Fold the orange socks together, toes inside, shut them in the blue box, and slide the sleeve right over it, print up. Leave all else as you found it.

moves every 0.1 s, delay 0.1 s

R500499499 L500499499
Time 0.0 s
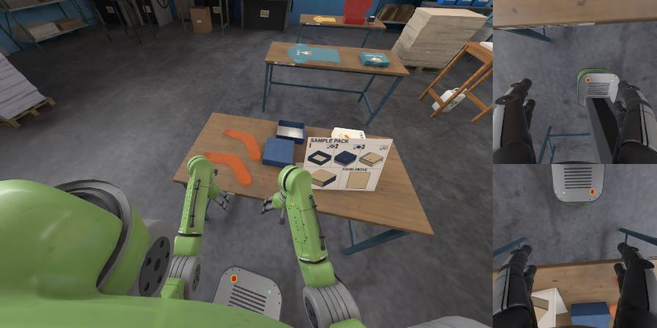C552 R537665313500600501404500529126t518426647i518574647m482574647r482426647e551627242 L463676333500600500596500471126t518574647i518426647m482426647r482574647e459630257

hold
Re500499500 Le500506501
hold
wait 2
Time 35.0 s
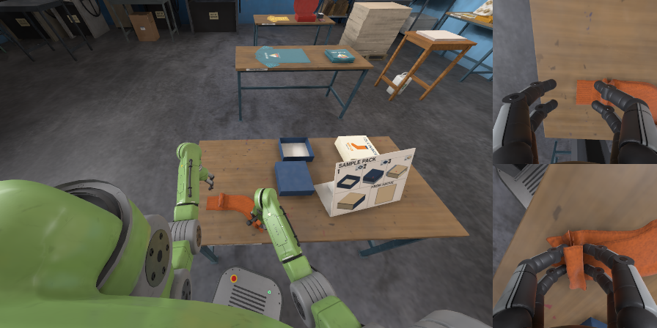C552 R520706319500600502435499576017t518485647i518518646m482518646r482482646e547641247 L446683357500600500600500507057t518537647i518464646m482464647r482536647e456629280

R499503500t500505500i500496501m500496501r500505500
R499503500t500505500i500496500m500496500r500505500
Rt500506500i500496500m500495500r500505500
R500503499t500506500i500496501r500505500
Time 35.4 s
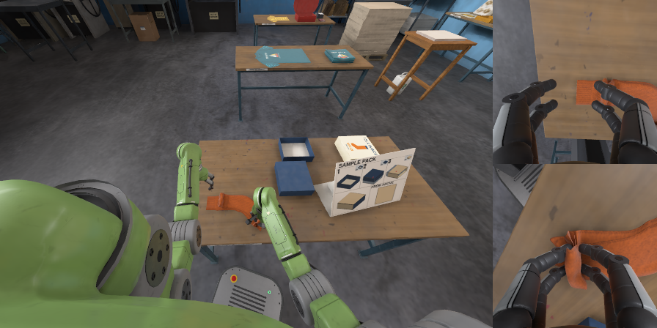C552 R519706320500600502435499576007t518490647i518513646m482513646r482486647e546640248 L446683357500600500600500507057t518537647i518464646m482464647r482536647e456629280

Rt500507499m500496500r500506499
R501503498t500502499i500495500m500495500r500507499
Ri500499499m500495500r500507499
R501503498m500499499r500507499
Rt500510496i500490496m500491496r500511495
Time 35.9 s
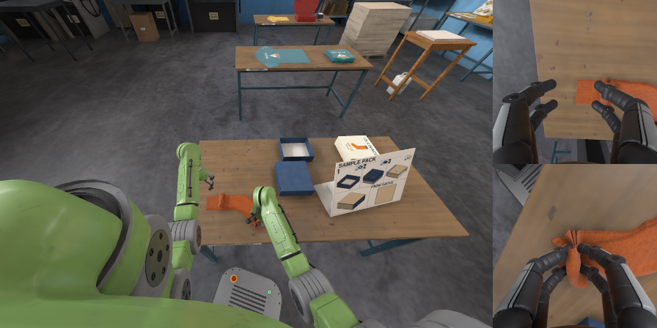C552 R519706321500600502435499576004t519491648i518511647m482511647r482489648e546640248 L446683357500600500600500507057t518537647i518464646m482464647r482536647e456629280

Rt500519491i500477489m500478488r500524487
R501502498t500527484i500465479m500466479r500535477
Rt500528483i500463477m500464477r500536475
Rr500536476
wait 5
R501498499
R501495499
R500491500
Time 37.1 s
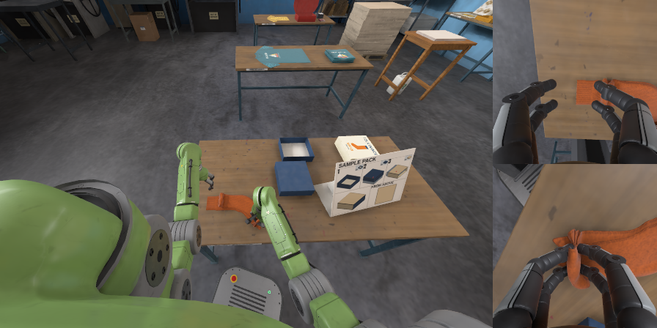C552 R519706320500600501435499576000t519493647i518510646m482510646r482491647e546640248 L446683357500600500600500507057t518537647i518464646m482464647r482536647e456629280

R498487501
R497485502
R496485503499499500500
R493485505498497499500
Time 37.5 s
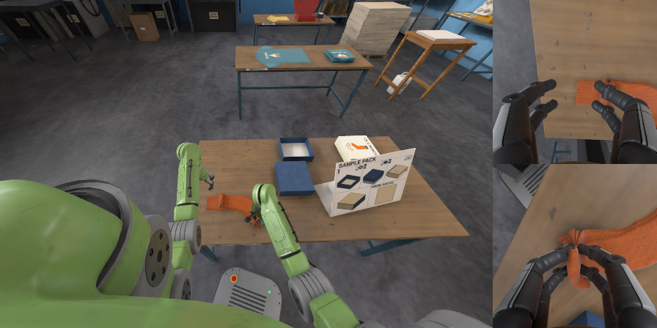C552 R519701321500600501435499576000t519493647i518510646m482510646r482491647e546639249 L446683357500600500600500507057t518537647i518464646m482464647r482536647e456629280

R491486507497496497500
R489487508497495496500
R488489509497495497500
R487491510497495497500
